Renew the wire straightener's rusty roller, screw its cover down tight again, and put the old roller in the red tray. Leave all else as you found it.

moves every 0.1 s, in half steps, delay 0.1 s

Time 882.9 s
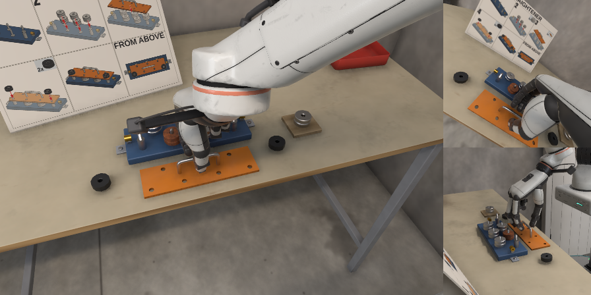C546 R486614355499600500471500596026t521543676i534590678m509590678r486557594l469556584e566484280

R504468499t500496500i500504500m500504500
R499462502t500491500i500510500m500509500
R493456506t500489500i500511500m500511500
R487460516
R478468528
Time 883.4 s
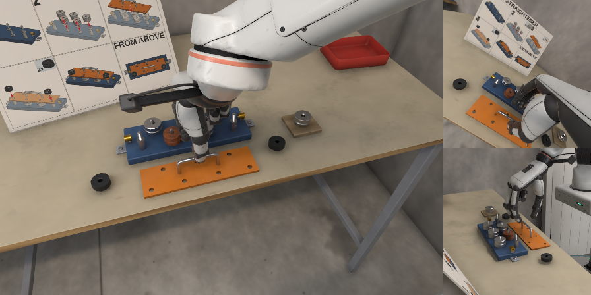C546 R486606355499600500471500596038t521537676i534597678m509596678r486557594l469556584e571483277

R474482536
R471490539
R471494539
R473496538502500500500
R475496531
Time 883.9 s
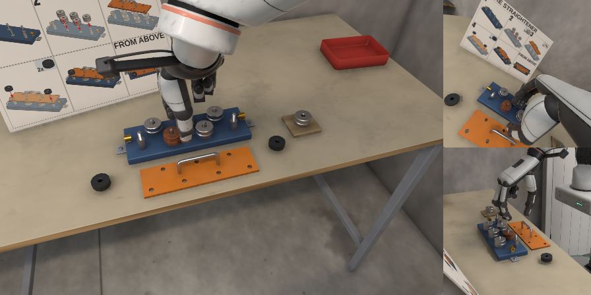C546 R478601365500600499471501596049t521531676i534601678m509602678r486557594l469556584e565485282

R478496526
R484496519
R489496515
R494494510
hold
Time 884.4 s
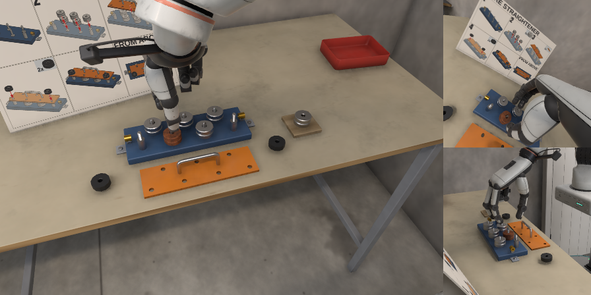C546 R472600372500600500471500596049t521531676i534602678m509602678r486557594l469556584e560488287

hold
hold
Rt501498501i500503501
Rt500488502i498514503m498489495
Rt500473503i495530503m498465468
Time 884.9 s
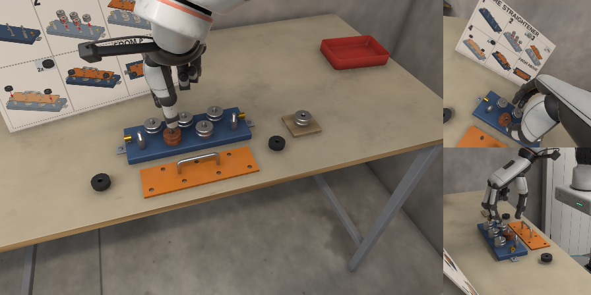C546 R472600372500600500471500596050t521531676i534602678m509602678r486557594l469556584e559488287

Rt500463500i493538499m499464446
Rt500467497i492527496m503478445
Rt501480496i493516495m502494467
Rm500498487
Rt500497499m500499492
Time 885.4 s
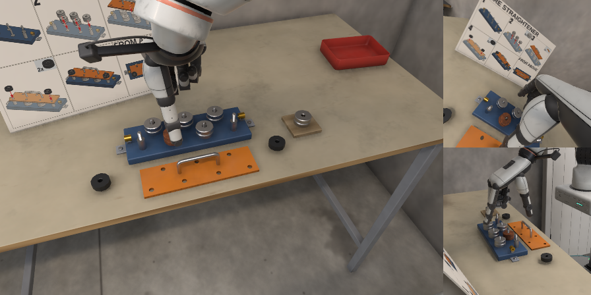C546 R472600372500600500471500596095t521486676i523643678m509562612r486557594l469556584e559488287

Rm500500494
R504500499t499505501i499495500
R504506499t500510502i499489501
R504510499t500515501i500490500
R504512499t500513500i500494498
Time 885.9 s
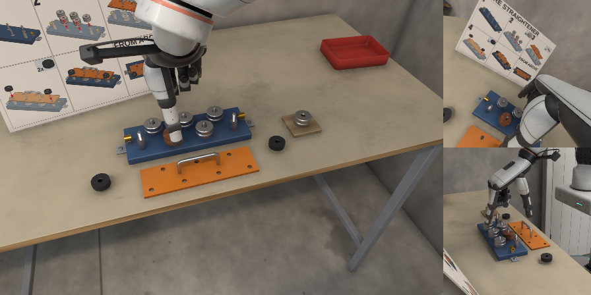C546 R472601372500600500471500596085t521492677i521635680m509562606r486557594l469556584e559488287

R504510499t500510500i500493499
R502510500t500510500i500489500
R502508500t500512500i500487500
R504508499t500510500i500488500
R504510499t500510500i500488500
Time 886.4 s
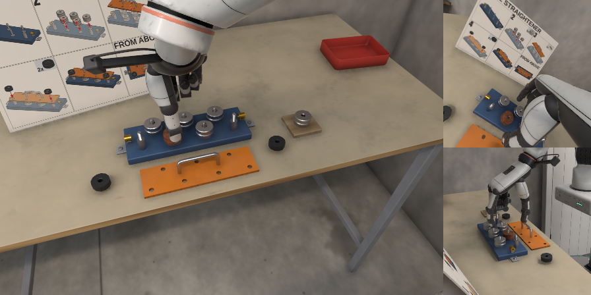C546 R472604372500600500471500596061t521510677i521621678m509562606r486557594l469556584e558489288

R502510500t500509500i500488500
R502510500t500509500i500488500
R502510500t500509500i500495500
R502510500t500510500i500495500
R502510500t500501500
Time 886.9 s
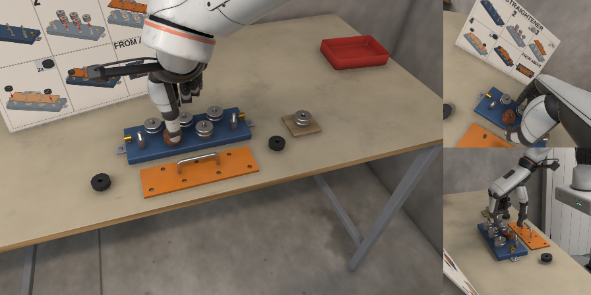C546 R472608372500600500471500596036t521526677i522604678m509562606r486557594l469556584e557490289

R502510500t500504499i500491499m500500497r500501497l501500498
R502512500t500503500i500499500m499500500r500501500l501500500
R504512499t500506499i500497499m500500499r500500499
R504512499t500501500i500503500m500500502r500500502
R502510500r500500501
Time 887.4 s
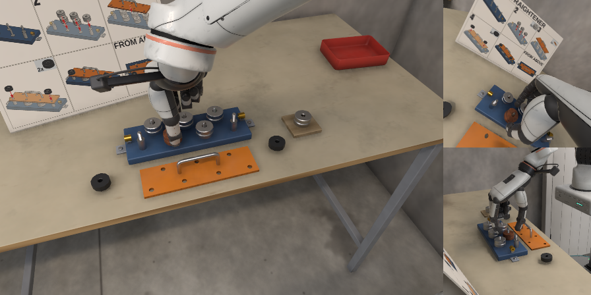C546 R472612372500600500471500596027t521532676i522599677m509562604r486557593l470556584e555491290

R502510500t500499501
R502508500
R504506499
R504504499
hold
